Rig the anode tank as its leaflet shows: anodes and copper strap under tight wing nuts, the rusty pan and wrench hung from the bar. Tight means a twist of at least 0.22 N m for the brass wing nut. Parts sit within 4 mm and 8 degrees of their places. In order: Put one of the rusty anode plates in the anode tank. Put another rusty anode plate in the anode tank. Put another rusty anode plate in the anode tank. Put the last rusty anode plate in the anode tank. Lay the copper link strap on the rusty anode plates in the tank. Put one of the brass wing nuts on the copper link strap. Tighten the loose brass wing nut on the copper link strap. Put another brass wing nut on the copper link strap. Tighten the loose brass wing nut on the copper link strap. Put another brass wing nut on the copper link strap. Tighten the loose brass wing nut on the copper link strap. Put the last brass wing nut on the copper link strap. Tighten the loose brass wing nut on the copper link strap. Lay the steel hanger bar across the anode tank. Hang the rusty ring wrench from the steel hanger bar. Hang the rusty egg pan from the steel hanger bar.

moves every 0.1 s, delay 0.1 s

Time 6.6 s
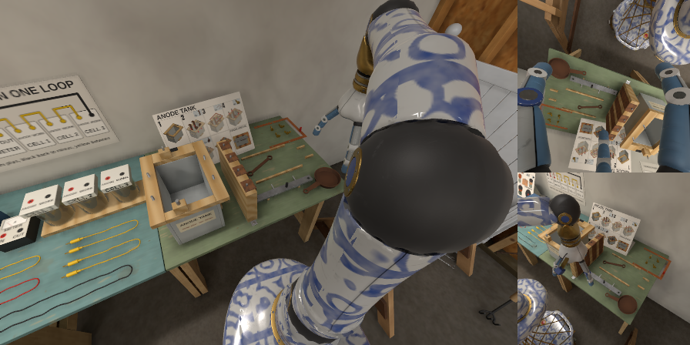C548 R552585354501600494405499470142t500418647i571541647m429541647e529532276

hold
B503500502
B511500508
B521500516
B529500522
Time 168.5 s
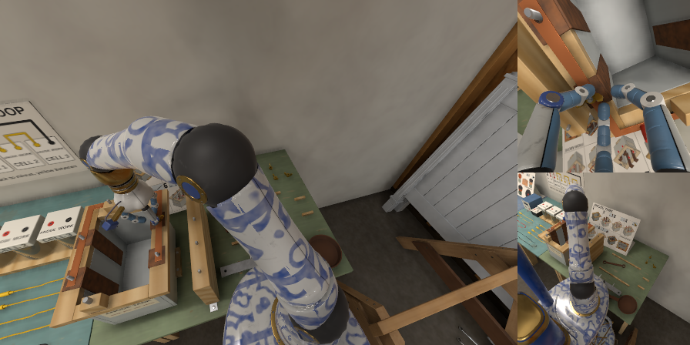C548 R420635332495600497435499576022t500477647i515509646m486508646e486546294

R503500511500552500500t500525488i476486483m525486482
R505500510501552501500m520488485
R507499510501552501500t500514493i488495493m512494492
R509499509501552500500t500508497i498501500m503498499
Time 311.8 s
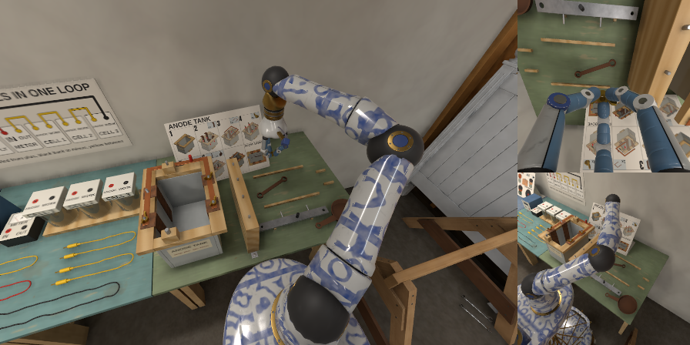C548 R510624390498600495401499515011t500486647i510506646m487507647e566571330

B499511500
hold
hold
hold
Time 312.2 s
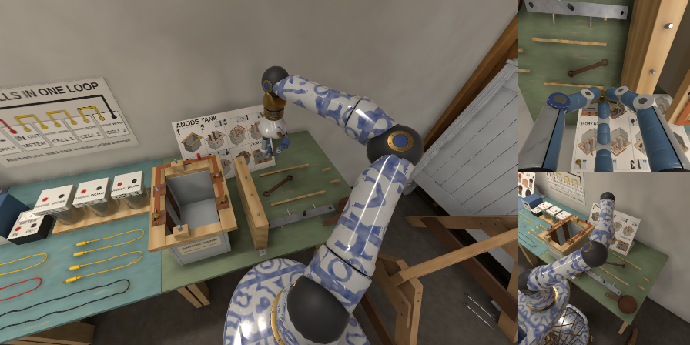C548 R510624390498600495401499515011t500486647i510506646m487507647e567571330

hold
hold
R493497498500495500500t499513493i487492492
R484494495500489500500
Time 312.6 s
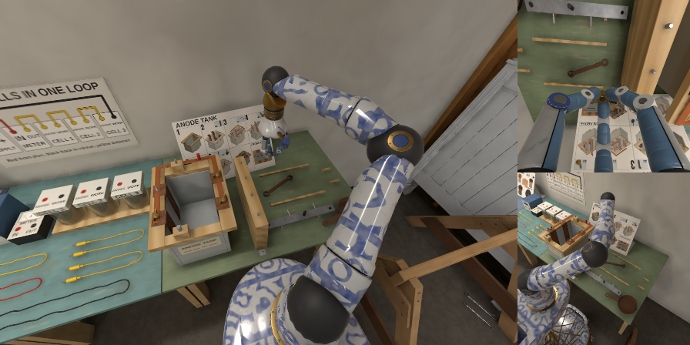C548 R510624390498600494401499515011t500486647i510506646m487507647e567571330

R470494490500480500500
R459496486500472500500e481503513
R447497483500464500500e473506519
R439496481500459500500e465507521
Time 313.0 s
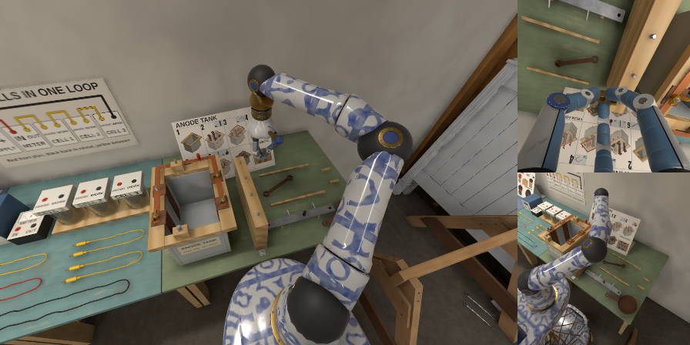C548 R497622386500600494401499487011t500486646i510505646m487507647e561571334

R435496480500456500500e459507521
R435497479500455500500e455508519
R436498479500455501500e452509517
R437500478499456501500t499514494i488493493e450510513
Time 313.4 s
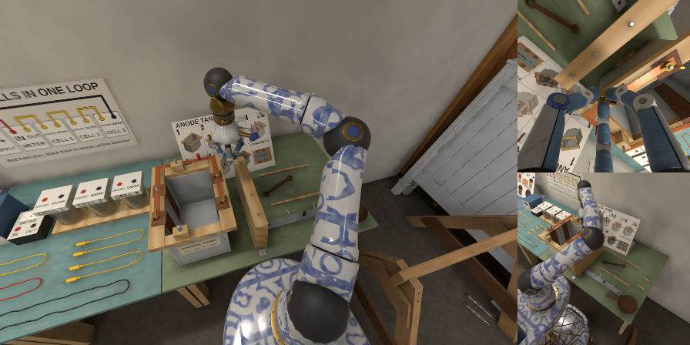C548 R467620375505600496434500425011t500486646i510505646m487507647e539575344

R435501478500456501500t499514493m518487487e446505507
R434502478500455500500e442501500
R434502479500455501500e440505497
R436503481501457501500e440511495
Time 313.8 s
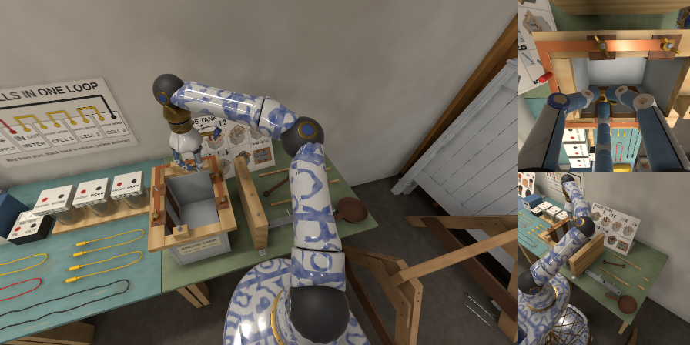C548 R439621365507600498494498400011t500485647i510505646m488507647e514577345

R443503484501461501500e445511491
R451503485500466501500e453503485
R466506489501476501500
R479511494501486501500
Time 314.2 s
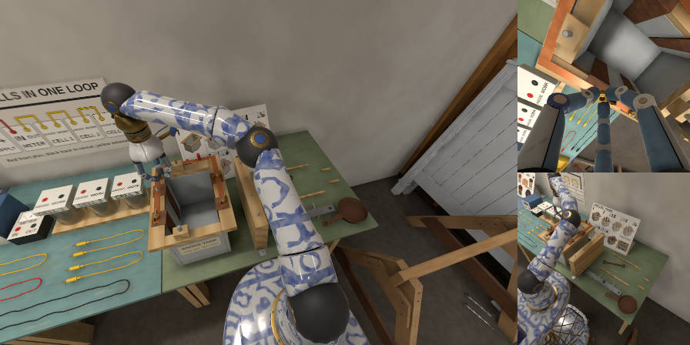C548 R417623356507600501547498412011t500485647i510505646m488507647e493580339

R491516499501493501500
R498518500t499510495i493497497m513489492
R501512501500500501500t499510495
Rt499510495
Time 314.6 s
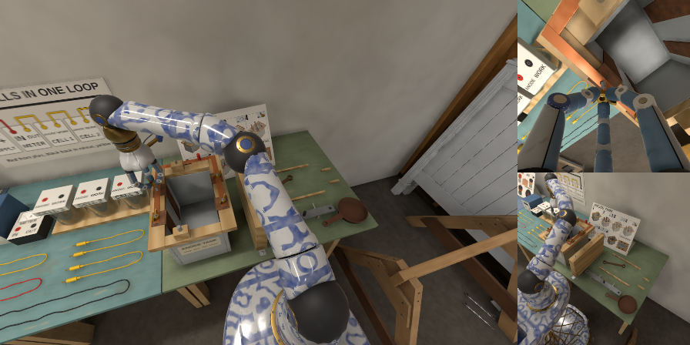C548 R413629355506600503555499417011t500485647i511505647m488507647e492583340

R500500500t499511495m514488491
hold
hold
R501501501
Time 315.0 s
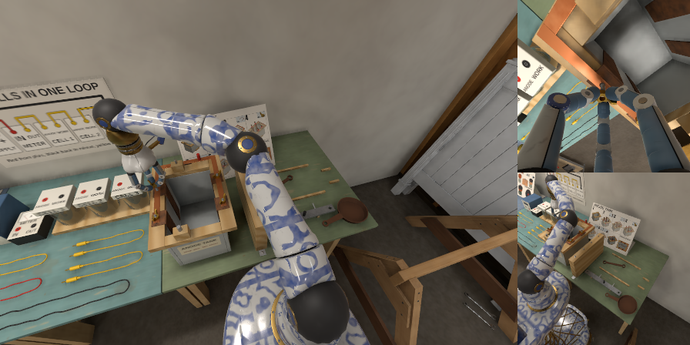C548 R413630355506600502555499416011t500485647i511505647m488507647e492583340

R502504502
R502505502
R502504501
R501505500
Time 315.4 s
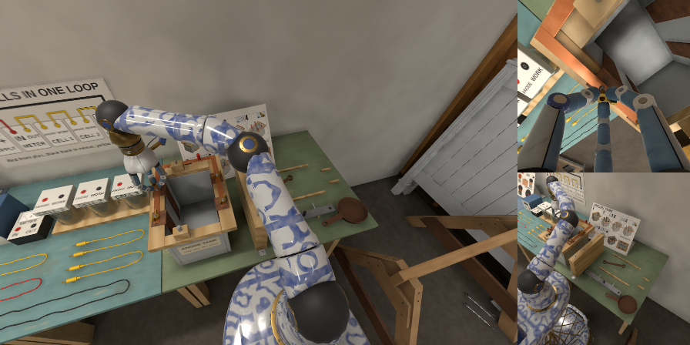C548 R413631356506600502555499416011t500485647i511505647m488507647e493584341

R501505500
R500504500
Rt499510495
Rt499511495
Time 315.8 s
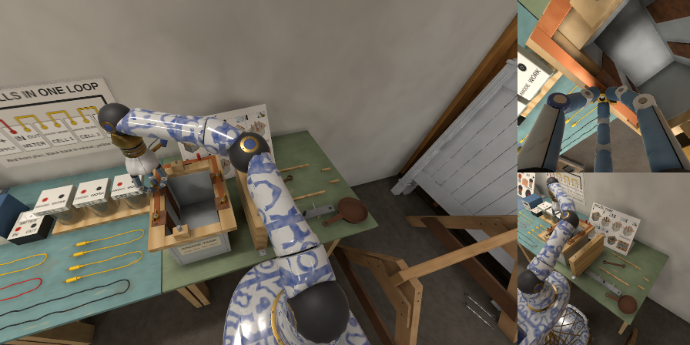C548 R414633356506600502555499416011t500485647i511505647m488507647e494584342

Rt499511495
Rt499511495m514488490
R501501500
R501503500
R500504500t499511495m513488491
R500504500t499512494i491496495m514488490
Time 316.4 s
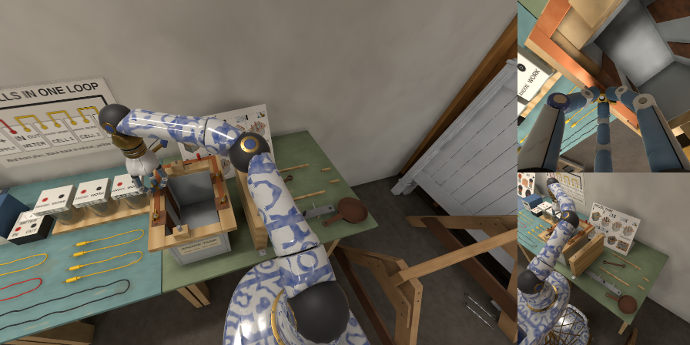C548 R414634356506600502555499416011t500485647i510505647m487507647e494585342

Rt499511495i493497497m513488491
Rt499512494i492496495m514488490
Rt499513493i490495494m516487489
Rt499515493i488494493m517486488
R501501500500502500500t499511495i491495496m513489492
R501501500500512500500t500504499i497498499m505496498
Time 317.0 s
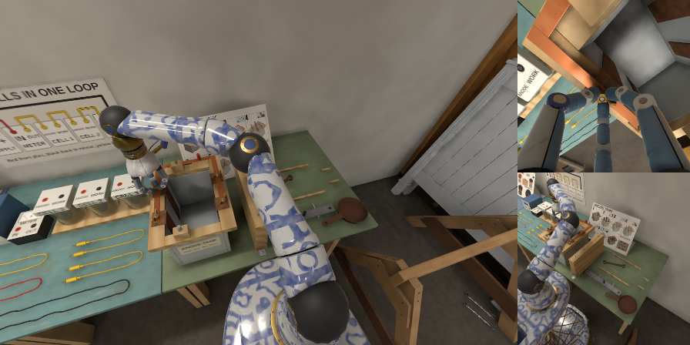C548 R414635356505600502555499416011t500485647i510505646m487506647e494585342

R500501500500524500500t500499500i501500500m499500500e500499499
R500501500500540500500
R500501500500553500500e499495498
R500500500500559500500i499501500
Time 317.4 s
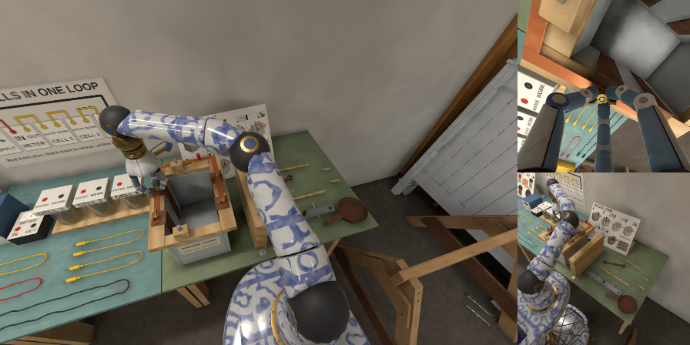C548 R413634356506600500514499401015t500484647i512504646m485509647e494583341

R499500500500559500500t500501500i498502500m502498499
R499500500500559500500i497503500m503497499e498493495
R499500500500560500500t500501500i496503500
R500499501500560500500m503497499
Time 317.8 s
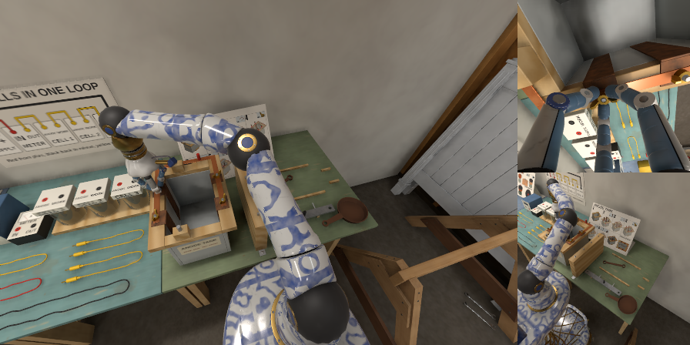C548 R413634358504600496433499426015t500485647i513504647m485508647e493579339

R500499501500559500500i495504499m503496498e499492496
R500500501500559500500
R499500501500560500500i493503498m503496498
R500500501500560500500m503497498e499493494
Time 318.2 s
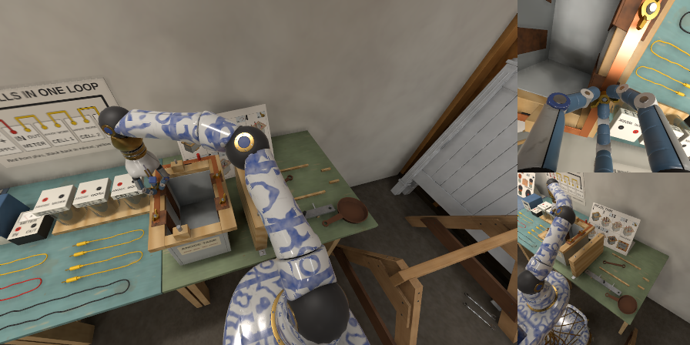C548 R414635359499600494400500504014t500485647i514505647m486507647e493576336

R500500501500559501500i492503498
R500500502500559501500i492502497m504498498
R501500501500560500500i491502497e498492494
R500500501500560500500
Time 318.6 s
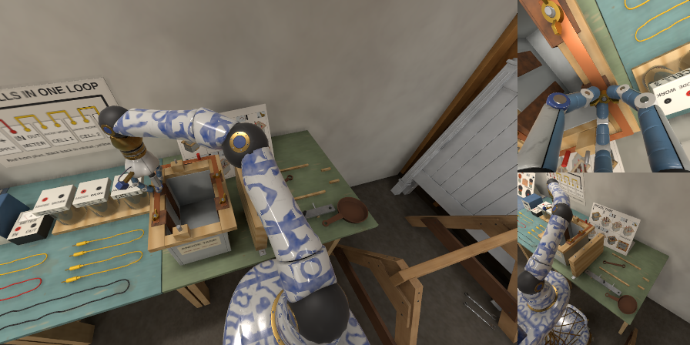C548 R415635359495600497439499579014t500485647i513506647m486506647e492572334

R500500501500560500500i491502497
R501500501500559500500i490502497m505499499e497493493
R501500501500559500500t500501500m505500499
R501500501500560500500
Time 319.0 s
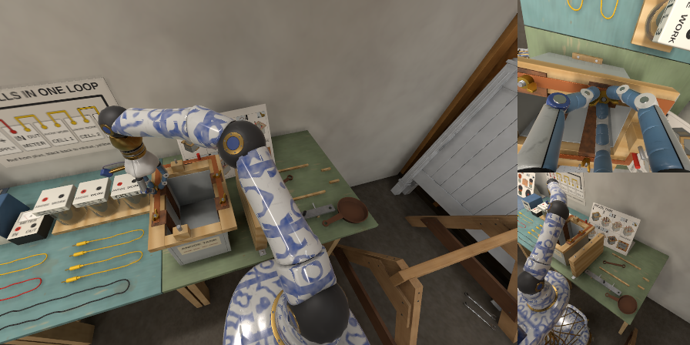C548 R416635358494600502522500598013t500485647i512506647m486506647e491569330

R501499501500560499500i490502496e496493492
R501500501500559499500m506500498
R501500501501559500500t500501499
R501500500501560500500i490502496e496494492
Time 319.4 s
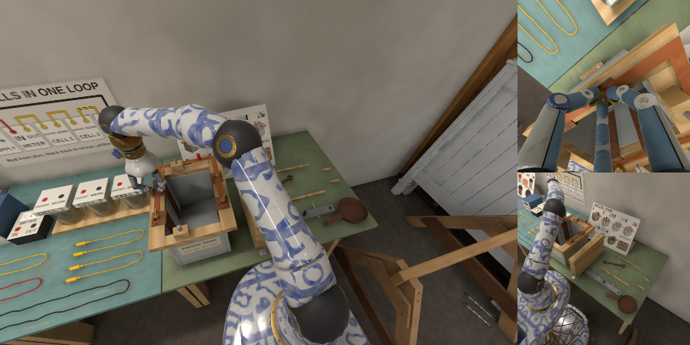C548 R415635356498600505589499546013t500485647i512506647m485506647e488566326

R501500500500556500500m507500497
R500499500500535500500
Rm508500497
R501500499500502500500i490501496
